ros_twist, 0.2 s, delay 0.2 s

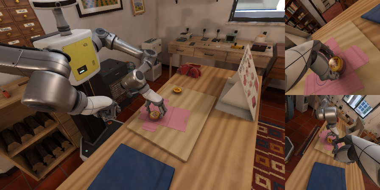R 538 -334 217, 0 0 -100, 34 94 0, 0, tips 27 86 102, 31 118 131, 5 44 71, -11 41 63. L 623 -69 38, 0 0 -100, -100 0 0, 53, tips 13 -15 134, 25 -85 135, 6 -84 136, -11 -44 64. Base. Camera 824 -561 581, -38 70 -61, 90 42 -8

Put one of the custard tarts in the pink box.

right_twist: {linear: {x: 0.000, y: 0.000, z: 0.000}, angular: {x: 0.00, y: 0.00, z: 0.00}}
right_gripper: {position: 0.000}
right_thumb: {thumb_x: 0.000, thumb_y: 0.000, thumb_z: 0.000}
right_index: {index_x: 0.000, index_y: 0.000, index_z: 0.000}
right_middle: {middle_x: 0.000, middle_y: 0.000, middle_z: 0.000}
right_ring: {ring_x: 0.000, ring_y: 0.000, ring_z: 0.000}
left_twist: {linear: {x: -0.007, y: -0.008, z: -0.001}, angular: {x: 0.00, y: 0.00, z: 0.00}}
left_gripper: {position: 0.038}
left_thumb: {thumb_x: 0.000, thumb_y: 0.000, thumb_z: 0.000}
left_index: {index_x: 0.000, index_y: 0.000, index_z: 0.000}
left_middle: {middle_x: 0.002, middle_y: 0.006, middle_z: 0.002}
left_ring: {ring_x: 0.000, ring_y: 0.000, ring_z: 0.000}
cmd_vel: {linear: {x: 0.000, y: 0.000}, angular: {z: 0.00}}
